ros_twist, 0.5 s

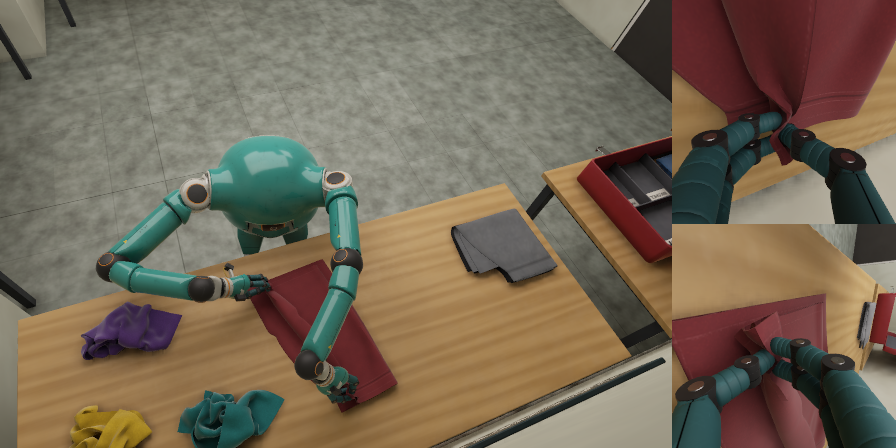R 384 -16 857, -29 73 -61, -23 57 79, 0, tips 0 -17 143, 12 -5 144, -12 -4 144. L 726 218 847, 13 52 -84, -34 82 45, 0, tips 0 3 145, 12 -10 146, -12 -9 145. Base. Camera 985 46 2130, -54 12 -83, 10 99 8

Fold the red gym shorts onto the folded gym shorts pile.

right_twist: {linear: {x: 0.008, y: -0.024, z: -0.055}, angular: {x: 0.18, y: 0.07, z: 0.00}}
right_gripper: {position: 0.000}
right_thumb: {thumb_x: 0.000, thumb_y: 0.000, thumb_z: 0.000}
right_index: {index_x: 0.000, index_y: 0.000, index_z: 0.000}
right_middle: {middle_x: 0.000, middle_y: 0.000, middle_z: 0.000}
left_twist: {linear: {x: 0.003, y: -0.010, z: -0.028}, angular: {x: 0.18, y: -0.03, z: -0.07}}
left_gripper: {position: 0.000}
left_thumb: {thumb_x: 0.000, thumb_y: 0.000, thumb_z: 0.000}
left_index: {index_x: 0.000, index_y: 0.000, index_z: 0.000}
left_middle: {middle_x: 0.000, middle_y: 0.000, middle_z: 0.000}
cmd_vel: {linear: {x: 0.000, y: 0.000}, angular: {z: 0.000}}
